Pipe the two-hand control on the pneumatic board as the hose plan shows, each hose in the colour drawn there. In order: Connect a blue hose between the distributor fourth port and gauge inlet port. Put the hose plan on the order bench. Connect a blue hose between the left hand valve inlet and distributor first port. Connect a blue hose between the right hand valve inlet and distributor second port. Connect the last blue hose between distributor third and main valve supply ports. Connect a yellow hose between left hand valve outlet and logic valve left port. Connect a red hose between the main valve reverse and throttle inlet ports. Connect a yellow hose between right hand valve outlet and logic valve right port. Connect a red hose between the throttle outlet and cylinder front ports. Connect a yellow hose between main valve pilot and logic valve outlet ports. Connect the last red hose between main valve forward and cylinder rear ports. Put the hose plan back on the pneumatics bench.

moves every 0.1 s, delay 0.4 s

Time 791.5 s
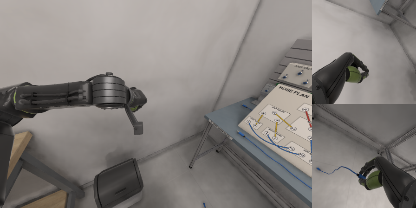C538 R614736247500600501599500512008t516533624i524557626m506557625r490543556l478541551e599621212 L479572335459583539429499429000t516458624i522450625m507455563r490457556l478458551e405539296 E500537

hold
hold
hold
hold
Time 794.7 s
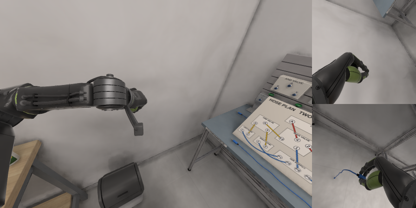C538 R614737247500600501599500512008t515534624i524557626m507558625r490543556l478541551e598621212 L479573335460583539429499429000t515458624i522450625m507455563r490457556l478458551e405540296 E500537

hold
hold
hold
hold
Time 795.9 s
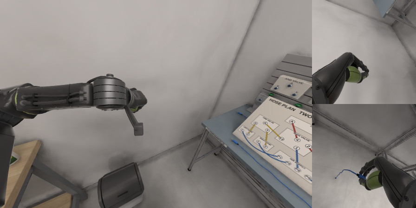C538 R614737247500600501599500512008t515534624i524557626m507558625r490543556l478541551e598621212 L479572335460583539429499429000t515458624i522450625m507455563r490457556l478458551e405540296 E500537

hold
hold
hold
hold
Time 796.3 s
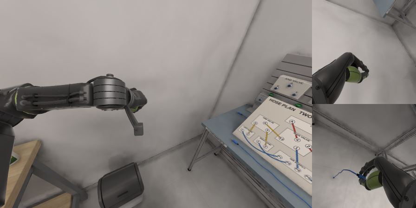C538 R614737247500600501599500512008t515534624i524557626m507558625r490543556l478541551e598621212 L479572335460583539429499429000t515458624i522450625m507455563r490457556l478458551e405540296 E500537

hold
hold
hold
hold
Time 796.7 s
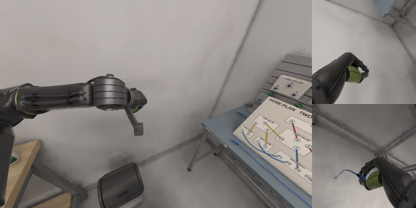C538 R614737247500600501599500512008t515534624i524557626m507558625r490543556l478541551e598621212 L479572335460583539429499429000t515458624i522450625m507455563r490457556l478458551e405540296 E500537

hold
hold
hold
hold
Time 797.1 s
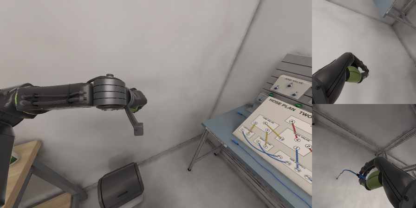C538 R614737247500600501599500512008t515534624i524557626m507558625r490543556l478541551e598621212 L479572335460583539429499429000t515458624i522450625m507455563r490457556l478458551e405540296 E500537

hold
hold
Rt503512496
hold
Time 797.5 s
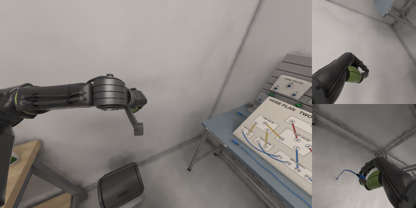C538 R614737247500600501599500512008t515534624i524557626m507558625r490543556l478541551e598621212 L479572335460583539429499429000t515458624i522450625m507455563r490457556l478458551e405540296 E500537

hold
hold
hold
R498494504500499500500
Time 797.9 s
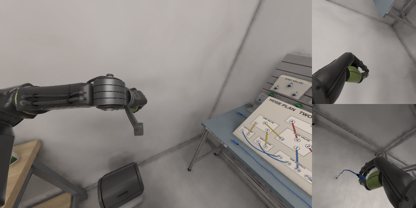C538 R614737247500600501599500512008t515534624i524557626m507558625r490543556l478541551e598621212 L479572335460583539429499429000t515458624i522450625m507455563r490457556l478458551e405540296 E500537

R496489510500497500500
R494484515500494499500
R492480518501493499500
R491476521501492499500
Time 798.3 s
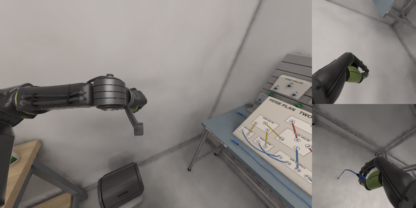C538 R614737247500600501599500512008t516534624i524557626m507558625r490543556l478541551e598621212 L479572335460583539429499429000t515458624i522450625m507455563r490457556l478458551e405540296 E500537

R490475523501491499500
R490474524501491499500
R490474524501491499500e513491506
R490474524500491499500
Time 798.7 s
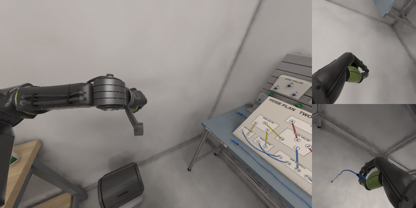C538 R612732252501600501598499518008t516534624i524557626m507558625r490543556l478541551e602619211 L479572335460583539429499429000t515458624i522450625m507455563r490457556l478458551e405540296 E500537

R490474524500491499500
R490474524501491499500
R490474523501491498500
R490474523501491498500
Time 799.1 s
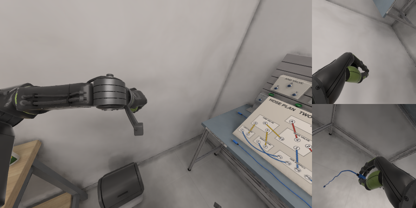C538 R608722262502600502595497530008t516534624i524557626m507558625r490543556l478541551e607615212 L479572335459583539429499429000t515458624i522450625m507455563r490457556l478458551e405540296 E500537

R490475523501491499500
R490475523501491499500e510493511
R490474524501491499500
R490473524501491499500
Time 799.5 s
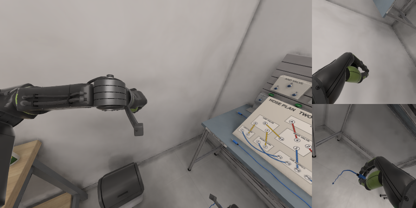C538 R604710273504600503590495544008t516534624i524557626m507558625r490543556l478541551e611612214 L479573335459583539429499429000t515458624i522450625m507455563r490457556l478458551e405540296 E500537

R491473523501492499500
R490473522501492499500t501512496
R489473521502492499500
R489472519502492498500
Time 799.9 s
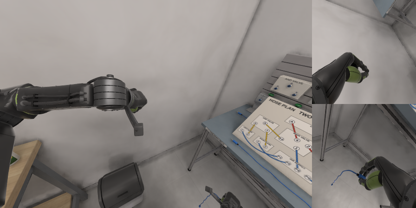C538 R600700282506600505584493554008t516534624i524557626m507558625r490543556l478541551e615609219 L479573335459583539429499429000t515458624i522450625m507455563r490457556l478458551e405540296 E500537

R489471518503492498500e507493511
R489470518503492498500
R489470518503492499500
R489470518503493499500
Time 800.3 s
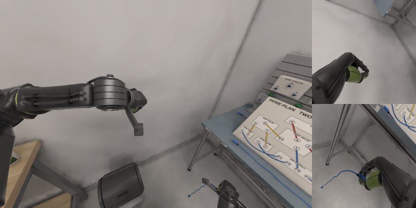C538 R595688294506600507575490565008t516534624i524557626m507558625r490543556l478541551e618607222 L479573335459583539429499429000t515458624i522450625m507455563r490457556l478458551e405540296 E500537

R489470518503493498500
R488470518503493498500
R488470518503492498500
R488470518503492498500
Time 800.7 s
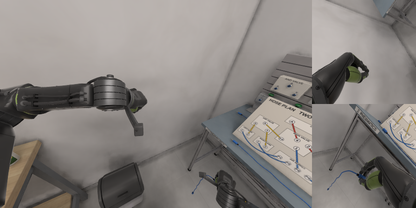C538 R591676302508599512567486573008t516534624i524557626m507558625r490543556l478541551e621604227 L479573335459583539429499429000t515458624i522450625m507455563r490457556l478458551e405540296 E500537

R489470518503493499500e503496514
R489470518503493499500
R489470518503492498500
R489470518503492498500
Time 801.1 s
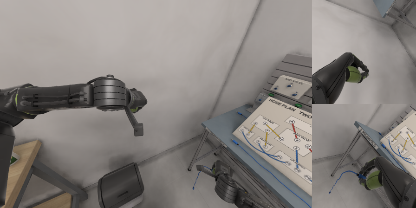C538 R586663310509598517558481579008t516534624i524557626m507558625r490543556l478541551e622603231 L479573335459583539429499429000t515458624i522450625m507455563r490457556l478458551e405540296 E500537

R488470518503493499500
R488470518503493499500
R489472516503493498500
R493482509502495499500
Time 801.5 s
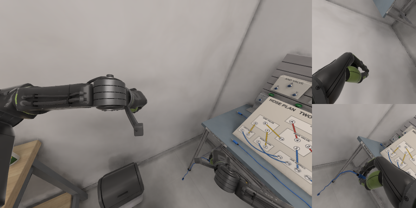C538 R582650318509597522548476584008t516534624i524557626m507558625r490543556l478541551e623602236 L479573335459583539429499429000t515458624i522450625m507455563r490457556l478458551e405540296 E500537

R497493502
R499498499
hold
hold
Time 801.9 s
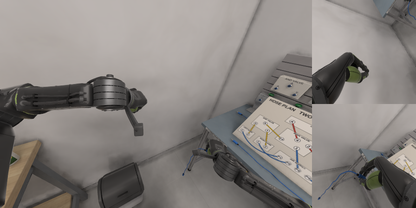C538 R577638326509596527538472588008t516534624i524557626m507558625r490543556l478541551e622602243 L479573335459583539429499429000t515458624i522450625m507455563r490457556l478458551e405540296 E500537

hold
R499499499
R498499499
Re500498503
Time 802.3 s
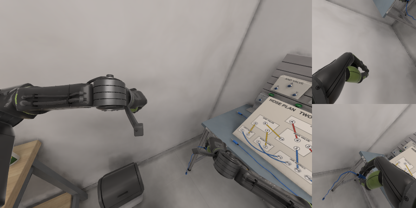C538 R576637327509596527537471588008t516534624i524557626m507558625r490543556l478541551e622601243 L479573335460583539429499429000t515458624i522450625m507455563r490457556l478458551e405540296 E500537

hold
hold
hold
R496487506501497499500
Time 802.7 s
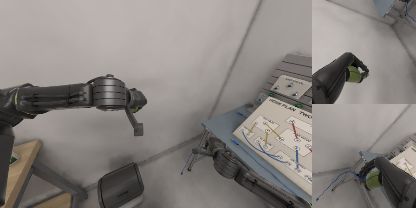C538 R576637327509596527537471588008t516534624i524557626m507558625r490543556l478541551e622601243 L479573335460583539429499429000t515458624i522450625m507455563r490457556l478458551e405540296 E500537

R492474514502494498500
R489469518503493498500
R488470518503493499500
R489469514504493499500
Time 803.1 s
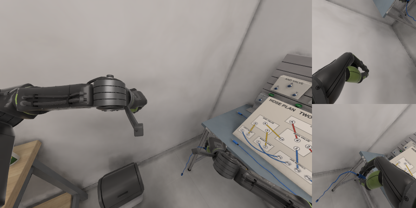C538 R576637327509596527537471588008t516534624i524557626m507558625r490543556l478541551e623601244 L479573335460583539429499429000t515458624i522450625m507455563r490457556l478458551e405540296 E500537

R491466510504494499500
R492465506504495499500
R492464504505495499500e501491515
R492464504505496500500
